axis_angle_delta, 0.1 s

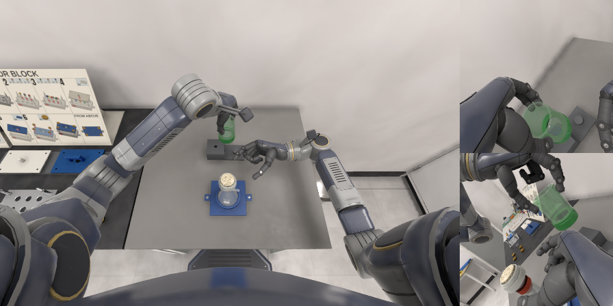R 364 -50 165, -67 73 -16, 74 67 0, 48, tips 15 4 125, 15 90 126, 6 43 74, -10 40 66, -21 39 60. L 485 11 224, 1 -1 -100, -92 38 -1, 49, tips 15 -12 124, 24 -76 125, 7 -76 125, -10 -41 57, -22 -42 51. Base. Head 0 60. Camera 100 0 704, 50 0 -87, 0 -100 0

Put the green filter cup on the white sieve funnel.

right position: 0.0 0.0 0.0; gripper: 4.9; thumb: 0.0 0.0 0.0; index: 0.0 0.0 0.0; ring: 0.0 0.0 0.0; little: 0.0 0.0 0.0
left position: -5.0 -0.2 2.2; rotation: 0.10 0.20 0.97 2.6; gripper: 3.4; thumb: 0.1 -1.5 -0.2; index: -0.1 0.8 -0.1; middle: 0.0 0.7 -0.2; ring: 0.0 0.0 0.0; little: 0.0 0.0 0.1
base: 0.0 0.0 0.0
